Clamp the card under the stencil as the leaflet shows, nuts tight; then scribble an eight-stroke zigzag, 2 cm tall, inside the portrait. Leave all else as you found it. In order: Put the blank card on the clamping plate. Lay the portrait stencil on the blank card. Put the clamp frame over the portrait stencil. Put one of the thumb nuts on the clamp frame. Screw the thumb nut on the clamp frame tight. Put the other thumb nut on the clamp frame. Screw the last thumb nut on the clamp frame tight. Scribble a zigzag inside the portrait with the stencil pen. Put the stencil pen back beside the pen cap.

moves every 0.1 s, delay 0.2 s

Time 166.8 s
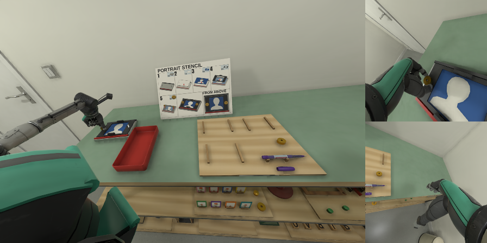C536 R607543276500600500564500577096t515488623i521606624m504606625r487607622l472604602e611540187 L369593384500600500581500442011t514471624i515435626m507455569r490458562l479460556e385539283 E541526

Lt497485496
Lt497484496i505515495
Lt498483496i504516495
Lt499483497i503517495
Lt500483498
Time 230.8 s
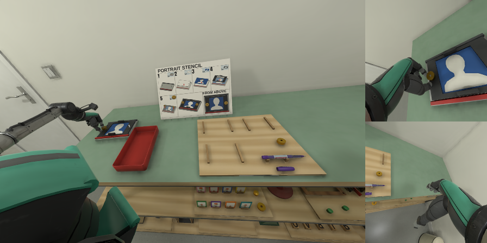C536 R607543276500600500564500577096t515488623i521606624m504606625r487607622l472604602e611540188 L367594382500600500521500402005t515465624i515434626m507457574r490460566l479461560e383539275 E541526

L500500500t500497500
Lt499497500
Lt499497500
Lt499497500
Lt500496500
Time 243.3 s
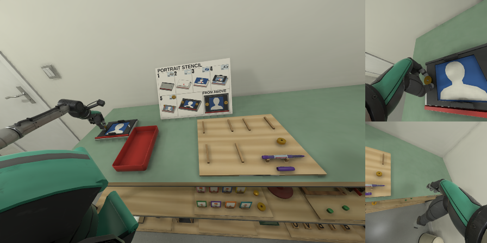C536 R607543276500600500564500577096t515488623i521606624m504606625r487607622l472604602e611540187 L370593384499600500534500406013t519473625i515434626m507455563r490457556l478458551e383536277 E541526

Lt499502500i500498500
Lt498509499i500492499m500501504r500500503l501502502
Lt497509499i500489499m500502507r500501504l500501503
Li500493500m500502508r500502507l501502506
Lt498502500m499500506l500501503
Lm499499505r500499503l501502503
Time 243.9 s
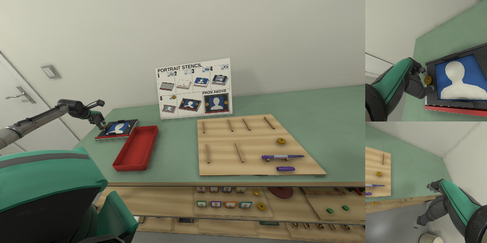C536 R607543276500600500564500577096t515488623i521606624m504606625r487607622l472604602e611540187 L370593384499600500534500406025t517481624i515425625m507457568r490458559l478459553e383536277 E541526

Lr500500502l501501503
Lr500500502
Lr500501503
Ll500500501
L500497500
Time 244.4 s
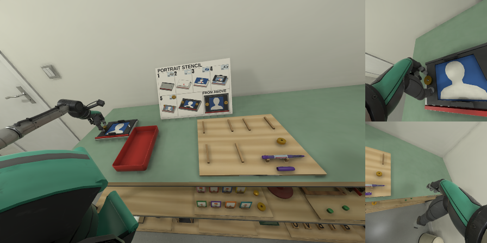C536 R607543276500600500564500577096t515488623i521606624m504606625r487607622l472604602e611540187 L370593384499600500534500406027t515482624i515424626m506456574r490459565l479461559e383536277 E541526

L502485500
L507472499
L523469494500501500500
L539476490500502500500
L550486487500503500500e497498489
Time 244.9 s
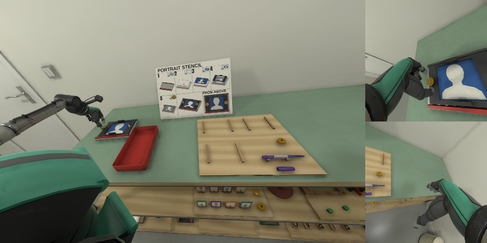C536 R607543276500600500564500577096t515488623i521606624m504606625r487607622l472604602e611540187 L376584383499600500533500406027t515482624i515424626m506456574r490459566l479461559e383534275 E541526

L554494487500503500500
L556499486500503500500
L557501486499503499500
L558501486499504499500
L558500486e502502508
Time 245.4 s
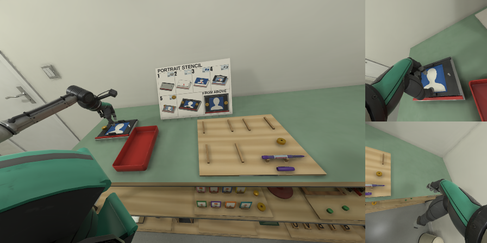C536 R607543276500600500564500577096t515488623i521606624m504606625r487607622l472604602e611540187 L400582377499600501529501404027t515482624i515424626m506456574r490459566l479461559e382533271 E541526

L557500485500503500500
L557500485500504500500
L555501485499504500500
L556500486499503499500
L556500486499503499500
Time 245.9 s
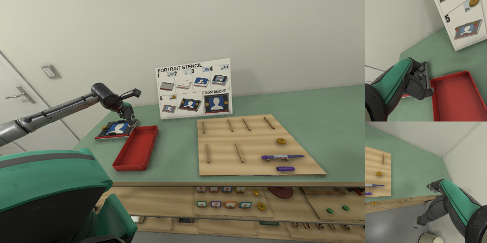C536 R607543276500600500564500577096t515488623i521606624m504606625r487607622l472604602e611540187 L432582369499600500522501403027t515482624i515424626m506456574r490459566l479461559e383532277 E541526

L557499486500503500500e511507529
L557500486500503500500
L558500486500503500500
L557500486499504500500
L556500486499504500500
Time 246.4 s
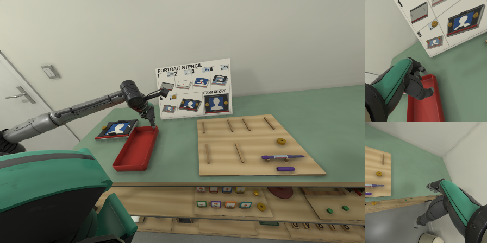C536 R607543276500600500564500577096t515488623i521606624m504606625r487607622l472604602e611540187 L461582362499600500518501402027t515482624i515424626m506456574r490459566l479461559e390535292 E541526

L554500486500503499500
L554500486500503499500
L554500485500503500500
L554500485500503500500
L555501486500503500500
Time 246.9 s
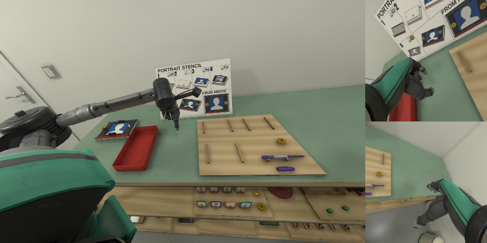C536 R607543276500600500564500577096t515488623i521606624m504606625r487607622l472604602e611540187 L489582355499600500512500401027t515482624i515424626m506456574r490459566l479461559e405538311 E541526

L556501486500503500500e548506529
L557500486500504500500
L557498486500504500500
L556498486500503500500
L555499485500503499500
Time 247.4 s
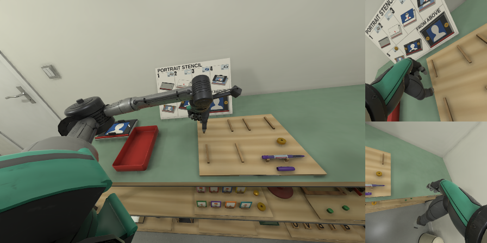C536 R607543276500600500564500577096t515488623i521606624m504606625r487607622l472604602e611540187 L514582349499600500507500400027t515482624i515424626m506456574r490459566l479461559e430542325 E541526

L554499486500503499500e553501507
L554499486500503499500e553498503
L555498487501503499500
L557500486501503500500
L558499486500504500500
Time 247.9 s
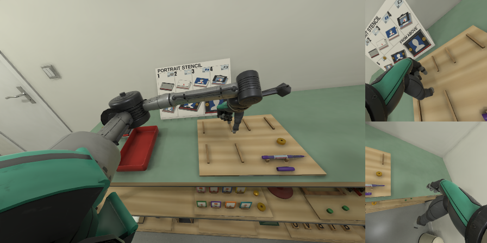C536 R607543276500600500564500577096t515488623i521606624m504606625r487607622l472604602e611540187 L542582342499600500502500400027t515482624i515424626m506456574r490459566l479461559e458542328 E541526

L558499485500504499500
L555499487500503499500e550495484
L552500487501503499500e546494481
L546503489501503499500e541497480
L539507490e533501481
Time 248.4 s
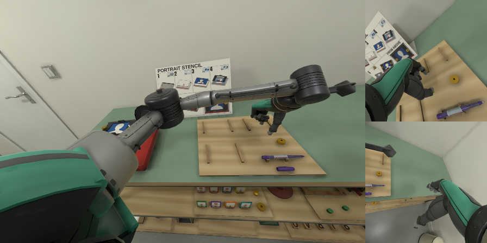C536 R607543276500600500564500577096t515488623i521606624m504606625r487607622l472604602e611540187 L573582335499600500496500400027t515482624i515424626m506456574r490459566l479461559e485541321 E541526

L525514494500501499500
L513519497
L503516500
L500509499
hold
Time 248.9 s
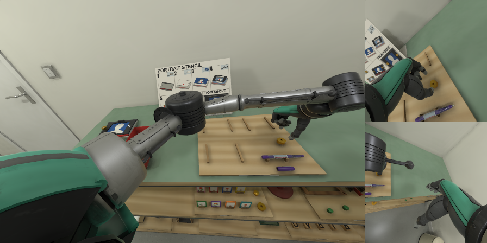C536 R607543276500600500564500577096t515488623i521606624m504606625r487607622l472604602e611540188 L582588332499600500494500400027t515482624i515424626m506456574r490459566l479461559e495543315 E541526

L500502499
hold
hold
hold
L499503500500493500500
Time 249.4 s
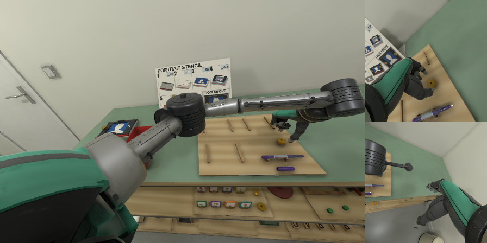C536 R607543276500600500564500577096t515488623i521606624m504606625r487607622l472604602e611540187 L582589332500600500494500400027t515482624i515424626m506456574r490459566l479461559e495544315 E541526

L498507499500486500500
L497511498500482500500
L498511498500483500500
L499513499500489500500
L499513499
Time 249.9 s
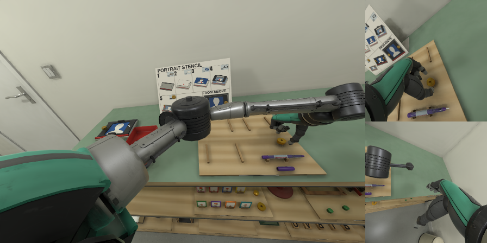C536 R607543276500600500564500577096t515488623i521606624m504606625r487607622l472604602e611540187 L581593332500600500516500401027t515482624i515424626m506456574r490459566l479461559e499546311 E541526

L499510499
L499505500
hold
hold
hold
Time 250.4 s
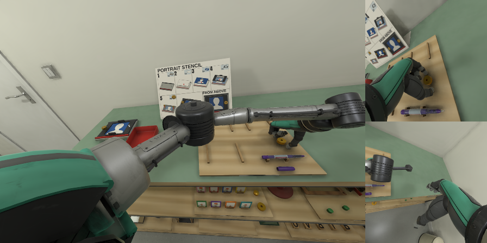C536 R607543276500600500564500577096t515488623i521606624m504606625r487607622l472604602e611540187 L581597331500600500519500402027t515482624i515424626m506456574r490459566l479461559e500548310 E541526

Lt500496500i500505500
hold
Lt500496500i500505500
Lt500496500i500506500
Li500506500
Lt500497500i500506500
Lt500496500i500506499
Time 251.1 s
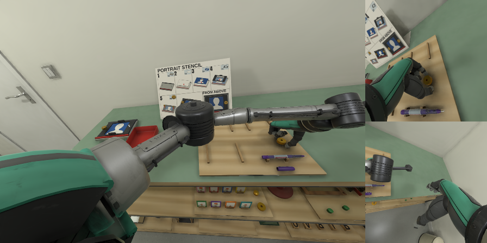C536 R607543276500600500564500577096t515488623i521606624m504606625r487607622l472604602e611540187 L581597332500600500519500402018t515477624i516432626m506456574r490459566l479461559e500548310 E541526

Li500506499
Lt500496500i500506500
Lt500498499i500503499
Lt500493498i501507497m500500498r500500498l500499499
Lt501488497i502512496m500500497r500500497l501500497
